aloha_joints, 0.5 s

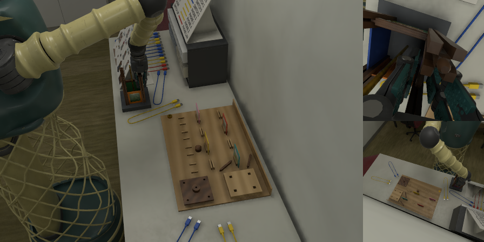R joints 108 -1 45 110 -80 -41 13, 536 142 941, -5 1 -100, 99 -10 -5, 22. Torso joints 837. Base. Camera 367 -1327 2068, 17 70 -70, 96 -29 -5
[1.892, -0.016, 0.789, 1.917, -1.398, -0.724, 0.230, 0.20, 0.837, 0.000, 0.000, 0.000]

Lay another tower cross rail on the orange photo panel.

[2.013, 0.054, 0.894, 1.977, -1.267, -0.822, 0.158, 0.20, 0.837, 0.000, 0.000, 0.000]
